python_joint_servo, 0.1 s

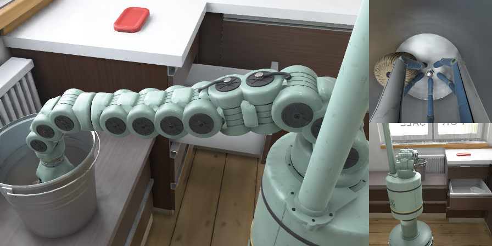R joints -45 35 -2 -3 -3 27 -142, 492 482 584, 8 3 -100, -98 -18 -9, 36, tips 0 -24 191, 23 -7 191, 14 20 191, -14 20 191, -23 -7 191. Torso joints 5. Camera -247 540 1430, 65 -42 -63, -54 -84 1
arm.servo_j([-0.783, 0.617, -0.031, -0.049, -0.058, 0.470, -2.472])
arm.gripper.move(0.036)
arm.move_thumb(0.000, -0.024, 0.191)
arm.move_index(0.023, -0.007, 0.191)
arm.move_middle(0.014, 0.020, 0.191)
arm.move_ring(-0.014, 0.020, 0.191)
arm.move_little(-0.023, -0.007, 0.191)
torso.move(0.005)

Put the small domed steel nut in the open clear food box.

arm.servo_j([-0.785, 0.620, -0.031, -0.054, -0.059, 0.473, -2.471])
arm.gripper.move(0.034)
arm.move_thumb(0.000, -0.022, 0.191)
arm.move_index(0.020, -0.006, 0.192)
arm.move_middle(0.013, 0.018, 0.191)
arm.move_ring(-0.013, 0.018, 0.191)
arm.move_little(-0.020, -0.006, 0.192)
